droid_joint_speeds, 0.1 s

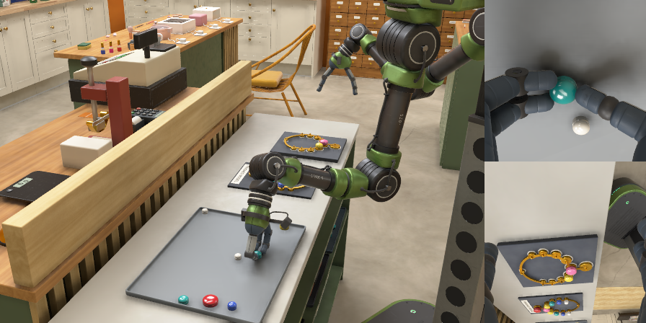R joints 9 42 76 35 -93 153, 700 -230 992, -14 22 -97, -84 -54 0, 126, tips 0 -75 146, 12 74 147, -12 74 147. L joints 72 2 110 -28 -84 -135, 164 642 829, 2 -1 -100, -52 86 -2, 16, tips 0 17 129, 12 -15 130, -12 -17 131. Torso joints 595. Base. Camera -711 1380 1608, 72 -57 -41, -62 -79 0

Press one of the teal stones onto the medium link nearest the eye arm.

[0.00, 0.00, 0.00, 0.00, 0.00, 0.00, 0.00, 0.000, 0.000, 0.000, 0.000, 0.000, 0.000, 0.000, 0.000, 0.000, -0.42, -0.15, 0.20, -0.19, -0.33, 0.34, 0.99, 0.000, 0.000, 0.000, 0.000, 0.000, 0.000, 0.000, 0.000, 0.000, 0.000, 0.000, 0.000, 0.00]
